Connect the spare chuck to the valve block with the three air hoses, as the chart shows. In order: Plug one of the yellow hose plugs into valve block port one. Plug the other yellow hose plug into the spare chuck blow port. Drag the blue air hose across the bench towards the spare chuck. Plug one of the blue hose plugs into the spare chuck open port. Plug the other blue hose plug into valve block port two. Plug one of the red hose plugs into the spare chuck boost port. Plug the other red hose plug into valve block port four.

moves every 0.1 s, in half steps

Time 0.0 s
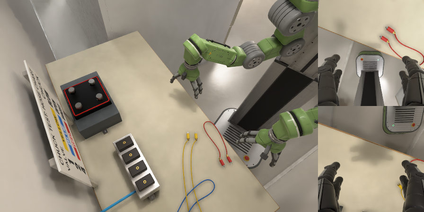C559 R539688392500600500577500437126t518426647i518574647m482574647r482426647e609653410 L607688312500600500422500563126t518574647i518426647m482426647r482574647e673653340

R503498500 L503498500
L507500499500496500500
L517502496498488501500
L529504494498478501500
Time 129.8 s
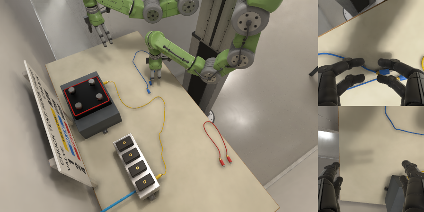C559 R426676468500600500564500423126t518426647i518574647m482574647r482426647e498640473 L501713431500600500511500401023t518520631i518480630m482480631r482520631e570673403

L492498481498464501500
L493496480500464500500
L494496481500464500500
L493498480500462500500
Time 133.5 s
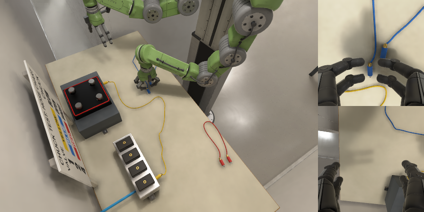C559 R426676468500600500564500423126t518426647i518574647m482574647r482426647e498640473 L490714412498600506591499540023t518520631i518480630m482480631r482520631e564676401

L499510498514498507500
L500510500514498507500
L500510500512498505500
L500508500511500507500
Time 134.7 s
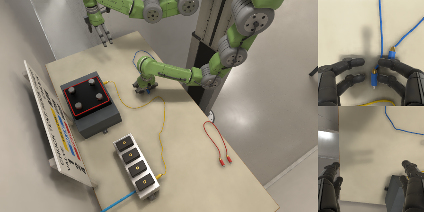C559 R426676468500600500564500423126t518426647i518574647m482574647r482426647e498640473 L487720411491597522591499541023t518520631i518480630m482480631r482520631e568677398

L493500495
L493500495496504498500
L493500495493506498500
L492500497492506497500
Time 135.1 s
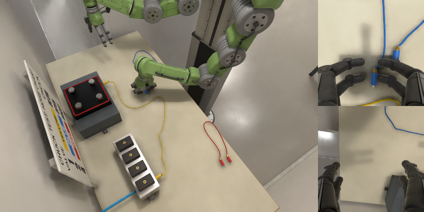C559 R426676468500600500564500423126t518426647i518574647m482574647r482426647e498640473 L485720410493598519592499539023t518520631i518480630m482480631r482520631e565677398

L492502497489506496500
L492500497489508496500
L492500497488506495500
L492500497485506495500
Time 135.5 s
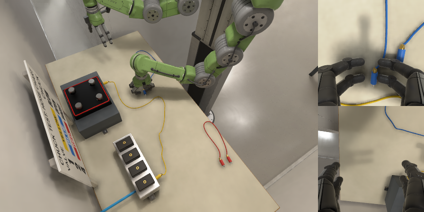C559 R426676468500600500564500423126t518426647i518574647m482574647r482426647e499640473 L483720409497599511594499534023t518520631i518480630m482480631r482520631e561675399

L495502497483506496500
L496502498483504496500
L496500498486502496500
hold
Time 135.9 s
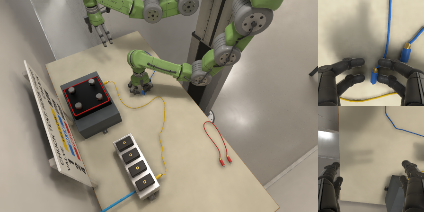C559 R426676468500600500564500423126t518426647i518574647m482574647r482426647e499640473 L482721408501600500595499532023t518520631i518480630m482480631r482520631e557674401

hold
hold
Lt500502500i500498500m500498500r500502500
L504500502501504502500
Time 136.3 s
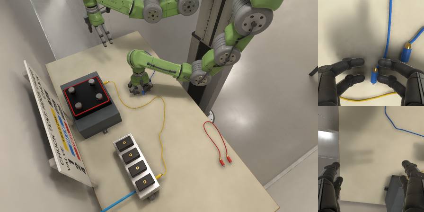C559 R426676468500600500564500423126t518426647i518574647m482574647r482426647e499640473 L482721408501600500595499532025t518520630i518480630m482480631r482521631e556674401

L504500502501510502500
L505500503500514500500
L505498503500516500500
L508498503500518500500
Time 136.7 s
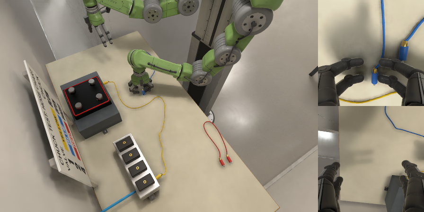C559 R426676468500600500564500423126t518426647i518574647m482574647r482426647e499640473 L482721409500600500598500521027t518521630i518478630m482479631r482522631e557674401

L508500503500518500500
L508500503500518500500
L505498503500520500500
L504498502500520500500
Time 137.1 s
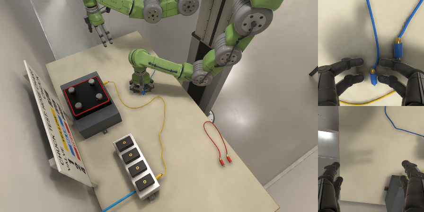C559 R426676468500600500564500423126t518426647i518574647m482574647r482426647e499640473 L483721410501600500600499507027t518521630i518478630m482479631r482522631e558674401

L504500502501516502500
L504502502501510502500
L503504500
L504506499
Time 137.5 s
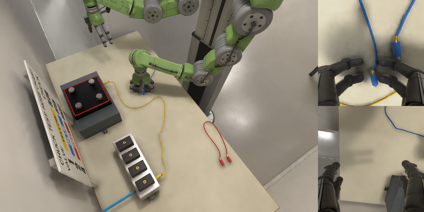C559 R426676468500600500564500423126t518426647i518574647m482574647r482426647e499640473 L483722410500600501600500500027t518521630i518478630m482479631r482522631e559675401

L503508500500500500500
L503506500
L503504500
hold
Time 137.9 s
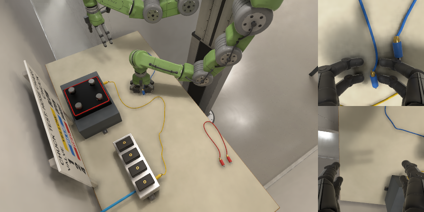C559 R426676468500600500564500423126t518426647i518574647m482574647r482426647e499640473 L483723410500600501600500500027t518521630i518478630m482479630r482522630e559675401

L503498500
hold
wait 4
Lt500496500i500503500m500503500r500497500
L502500499t500494500i500505500m500505500r500495500
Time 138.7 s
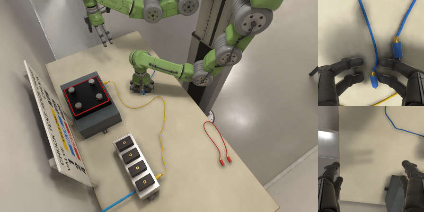C559 R426676468500600500564500423126t518426647i518574647m482574647r482426647e499640473 L483723410500600501600500500026t518521630i518479630m482479630r482521630e559675401

hold
Li500505500m500505500r500495500
Lt500498500i500505500m500505500r500495500
Lt500498500i500505500m500505500r500495500
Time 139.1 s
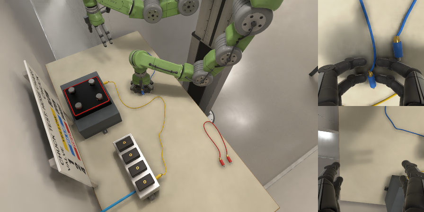C559 R426676468500600500564500423126t518426647i518574647m482574647r482426647e499640473 L483723410500600501600500500015t518515630i518485630m482485630r482516630e559675401

Lt500497500i500505500m500505500r500495500
Lt500497500i500505500m500499500r500501500
L503502500t500496500i500505500m500499500r500501500
Lt500496500i500505500
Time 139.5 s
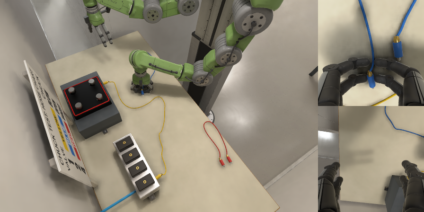C559 R426676468500600500564500423126t518426647i518574647m482574647r482426647e499640473 L483723410500600501600500500006t518512631i518490630m482486630r482514630e559675401

L504500499t500496500i500505500
Lt500496500i500505500
Lt500496500i500505500
L502502499t500496500i500505500
